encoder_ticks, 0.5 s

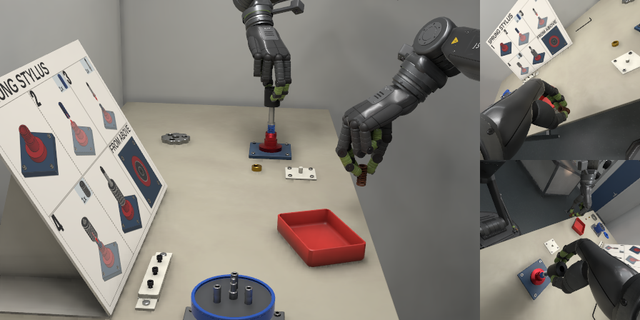R joints 86 41 -97 70 128 -73 -86, 505 -200 133, 2 1 -100, -26 97 1, 26, tips 15 25 124, 24 65 125, 7 67 125, -10 43 55, -22 42 51. L joints 65 47 -85 126 32 -82 81, 413 142 91, 0 0 -100, -100 0 0, 8, tips 15 -34 124, 24 -56 125, 6 -58 125, -10 -43 56, -22 -42 51. Torso joints 367. Base. Camera 729 1066 427, -12 -94 -33, -99 11 3
3032,2518,947,2842,3509,1216,1071,26,15,25,124,24,65,125,7,67,125,-10,43,55,-22,42,51,2788,2583,1082,3480,2409,1112,2968,8,15,-34,124,24,-56,125,6,-58,125,-10,-43,56,-22,-42,51,367,0,0,2048

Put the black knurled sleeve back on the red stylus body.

3003,2523,955,2842,3503,1240,1047,11,16,43,119,23,58,123,6,57,122,-10,42,56,-21,42,51,2788,2583,1082,3480,2409,1112,2968,0,16,-42,122,24,-54,125,6,-54,123,-10,-43,57,-22,-42,51,367,0,0,2048
